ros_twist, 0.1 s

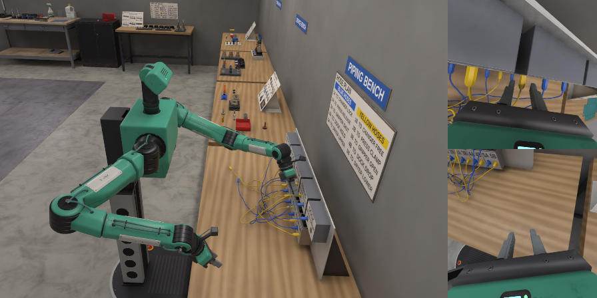R 381 -553 219, 55 27 -79, 43 -90 0, 33. L 746 -144 236, 36 -44 -82, -1 -89 47, 33. Base. Camera 387 -1402 1184, 1 87 -50, 100 1 3

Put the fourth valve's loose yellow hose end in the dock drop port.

right_twist: {linear: {x: 0.000, y: 0.000, z: 0.000}, angular: {x: 0.00, y: 0.00, z: 0.00}}
right_gripper: {position: 0.034}
left_twist: {linear: {x: -0.146, y: 0.023, z: 0.081}, angular: {x: 0.00, y: -0.04, z: 0.00}}
left_gripper: {position: 0.033}
cmd_vel: {linear: {x: 0.000, y: 0.000}, angular: {z: 0.00}}
